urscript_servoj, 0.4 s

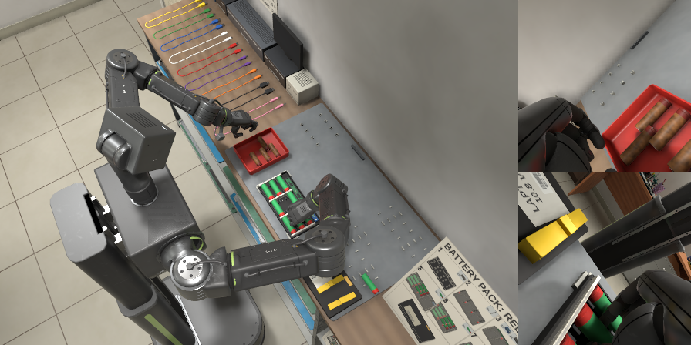R joints 88 22 -120 80 134 -75 -145, 429 -72 27, 0 27 -96, -100 -2 -1, 7, tips 12 26 104, 13 53 105, 6 37 54, -8 36 48, -18 35 44. L joints 98 81 -123 136 29 -51 73, 430 272 101, 10 -1 -99, -99 10 -10, 13, tips 14 -21 90, 14 -57 92, 5 -36 62, -9 -34 55, -18 -32 50. Torso joints 710. Base. Camera 103 -617 1370, 19 49 -85, 88 -47 -7
servoj([1.5441, 0.3862, -2.0964, 1.4003, 2.3340, -1.3044, -2.5298]) # right
rq_move(234) # right
set_thumb([0.012, 0.026, 0.104]) # right
set_index([0.013, 0.053, 0.105]) # right
set_middle([0.006, 0.037, 0.054]) # right
set_ring([-0.008, 0.036, 0.048]) # right
set_little([-0.018, 0.035, 0.044]) # right
servoj([1.7169, 1.4195, -2.1465, 2.3740, 0.5084, -0.8908, 1.2808]) # left
rq_move(215) # left
set_thumb([0.014, -0.021, 0.090]) # left
set_index([0.014, -0.057, 0.092]) # left
set_middle([0.005, -0.036, 0.062]) # left
set_ring([-0.009, -0.034, 0.055]) # left
set_little([-0.018, -0.032, 0.050]) # left
set_torso([0.710])
set_base([0.000, 0.000, 0.0000])

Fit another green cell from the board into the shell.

servoj([1.6325, 0.5036, -2.0786, 1.4936, 2.3523, -1.3287, -2.4682]) # right
rq_move(207) # right
set_thumb([0.013, 0.020, 0.105]) # right
set_index([0.012, 0.056, 0.105]) # right
set_middle([0.006, 0.037, 0.055]) # right
servoj([1.7133, 1.4177, -2.1481, 2.3736, 0.5012, -0.8903, 1.2863]) # left
rq_move(216) # left
set_thumb([0.014, -0.022, 0.090]) # left
set_torso([0.712])
